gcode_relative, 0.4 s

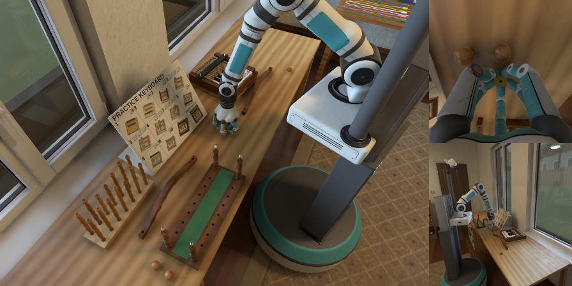R 425 236 30, 0 0 -100, -86 52 0, 21, tips 0 -18 145, 18 -7 145, 11 16 145, -10 15 145, -17 -6 144. Base. Camera -159 909 1017, 44 -45 -77, -71 -70 0

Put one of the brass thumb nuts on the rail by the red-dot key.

G91 G1 X31.3 Y-41.1 Z58.3 A0.0 B-0.1 C2.3 S5.8
M100 (thumb) 0.0 1.8 -1.7
M100 (index) -1.9 1.1 -1.8
M100 (middle) -0.9 -1.8 -1.8
M100 (ring) 0.7 -2.0 -1.8
M100 (little) 1.8 1.0 -1.9
